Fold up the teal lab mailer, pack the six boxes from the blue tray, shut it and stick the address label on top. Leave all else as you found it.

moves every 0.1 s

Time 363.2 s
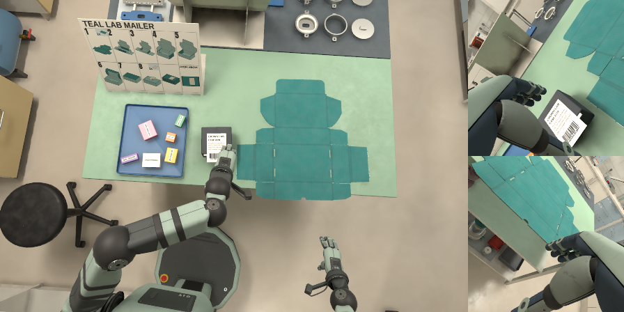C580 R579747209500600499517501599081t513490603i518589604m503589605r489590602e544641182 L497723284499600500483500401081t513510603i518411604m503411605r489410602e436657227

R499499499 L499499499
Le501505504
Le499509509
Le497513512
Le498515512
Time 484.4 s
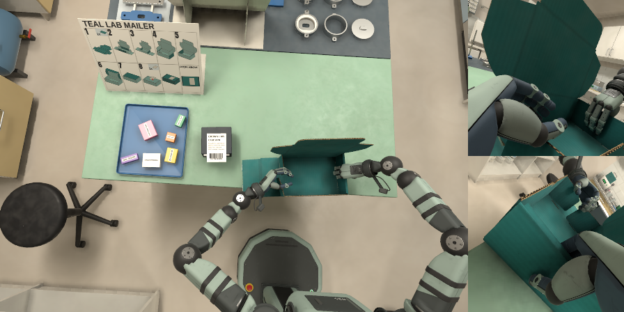C580 R610772280493600500400493497003t513530602i518546605m504546605r489546603e656690225 L556761274598518493488528405017t517473604i517444605m504443605r491444601e465731208

R505500501
R505500500
hold
R503499500
hold
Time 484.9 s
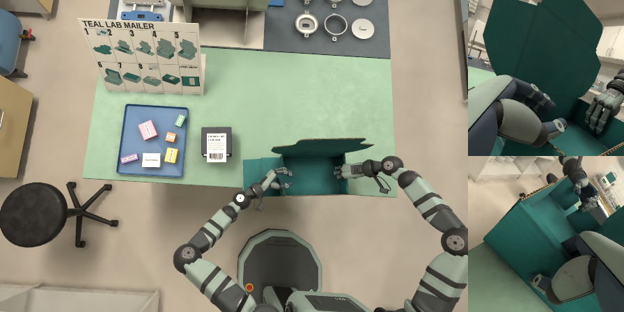C580 R611772280493600500400493497003t513530602i518545605m504546605r489546603e656690225 L556761274598518493489528405017t517473604i517444605m504443605r491444601e465731208

hold
Rt505531483
R503502501t502516494i499489495m500494497r501496499
R503504501t499500500i500500501m500499500r500501500
R503504500t499500500i500501500m500501500
Rt500500499
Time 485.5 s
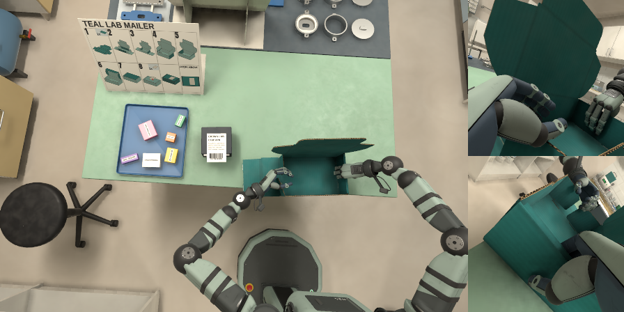C580 R611773280493600500400493497006t513529603i518547606m504547606r489548603e656690225 L556761274598518493489528405017t517473604i517444605m504443605r491444601e465731208

Rt500499499i500500499m500500499r500501500
R502499500i500500499m500501499
R502485499t500494500i500505499m500505499r500505499
R502469498500501500500t499491502i500511499m500511500r500510499
R502458496500504500500t499488502i499516499m499515500r500514498
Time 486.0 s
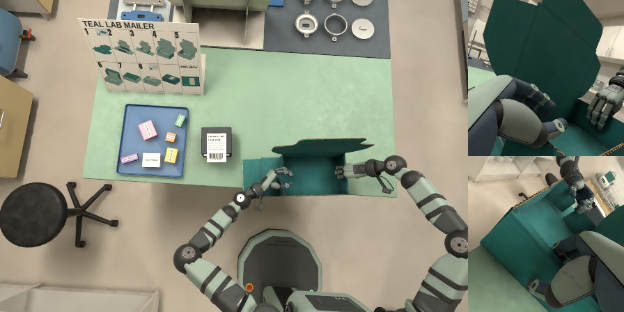C580 R612769280493600500400493498014t513525602i518551605m504552605r489552603e657686223 L556761274598518493488528405017t517473604i517444605m504443605r491444601e465731208

R501459495500511500500t499488502i499514500m499513500r501511499
R503473495499526499500t500488501i499510501m499510500r500512500
R504488495499540499500t500488500i500509500m500509500r500511501e516474474
R506497495499547498500t500488500i500509500m500510500r500511500e514477475
R506499495499548498500t500488500i500510500m500511500r500511500
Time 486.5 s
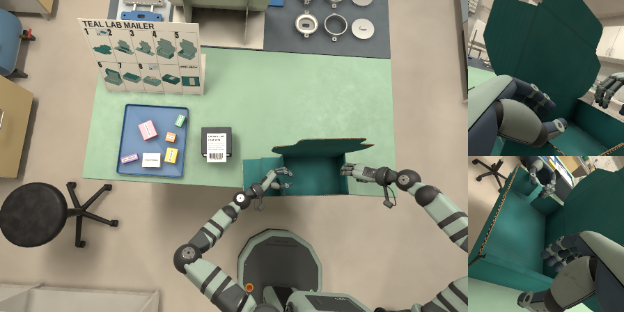C580 R613755277495600502413495548055t512505604i518572605m503572605r489573602e663672211 L556761274598518493488528405017t517473604i517444605m504443605r491444601e465731208

R505500496500542499500t500489500i500511500m500511500r500511500
R503500497500532499500t500489499i500511500m500511500r500509500
R502500499500518499500t500492499m500510500r500508500
Ri500505499r500507500
hold
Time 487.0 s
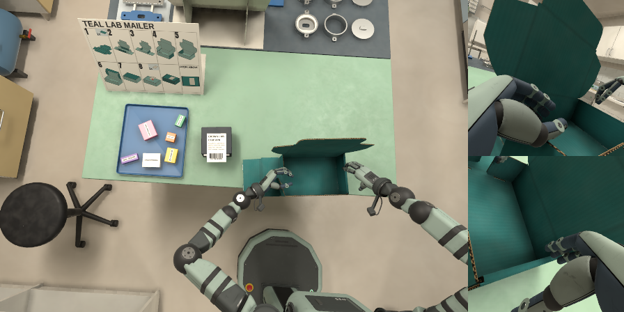C580 R615755276498600503445497583081t512490603i518588605m503589605r489588602e661666206 L556761274598518493488528405017t517473604i517444605m504443605r491444601e465731208

R500500500500500500500
hold
hold
R501503501
R502506501
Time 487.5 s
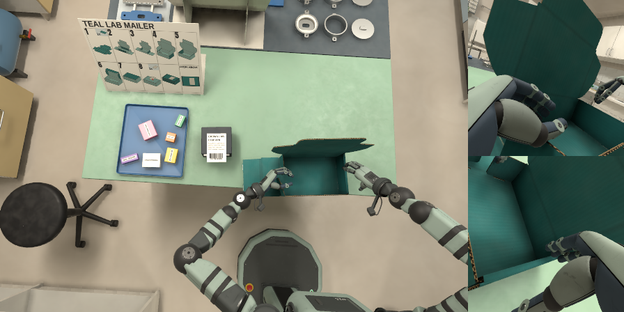C580 R615755276498600503445496583081t512490603i518588605m503589605r489590602e661666206 L556761274598518493488528405017t517473604i517444605m504443605r491444601e465731208

R502510501
R501512500
R500514500
R501514499
R501514499m500501501
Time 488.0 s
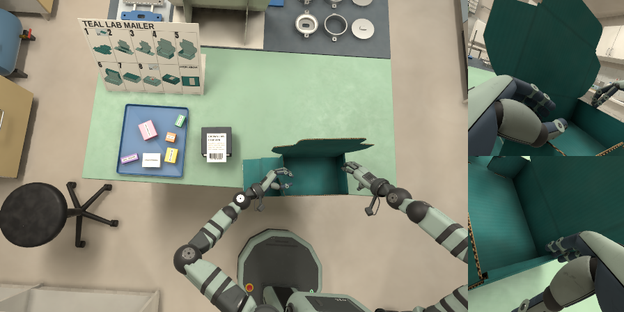C580 R615759276497600505445494583081t512490603i518588605m503589604r489590602e662668208 L556761273598518494489528405017t517473604i517444605m504443605r491443602e465731208

R502510500
R502499500m500501502
R502489498
R500489488
R500494476
